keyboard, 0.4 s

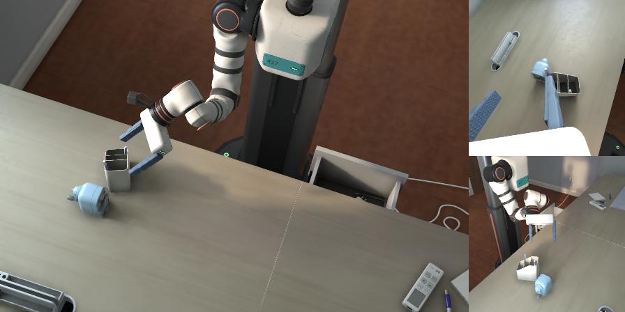R -184 1460 981, -74 64 -23, -30 -1 95, 96. Camera 1689, 6 84 54, 100 -7 0

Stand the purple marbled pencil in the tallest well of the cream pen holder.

esc
